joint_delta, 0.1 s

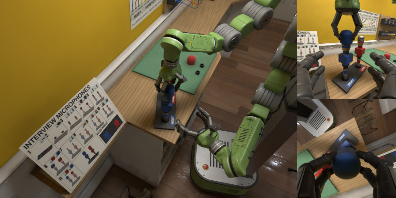R joints -43 28 30 55 120 148 115, 473 169 249, 0 0 -100, 67 74 0, 38, tips 19 -27 146, 18 27 146, -18 28 146, -18 -27 146. L joints 67 -23 29 72 144 -147 46, 365 276 205, 70 -71 0, -71 -70 0, 100, tips 19 58 147, 18 -58 146, -18 -58 147, -18 58 147. Torso joints 839. Base. Camera 435 830 946, 12 -64 -76, -98 -20 0

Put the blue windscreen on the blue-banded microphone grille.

R500501492503506491506485t499517495i502475492m502476492r502526491 L500500500500500500500501t500500500i500500500m500499500r500500500 B500500500
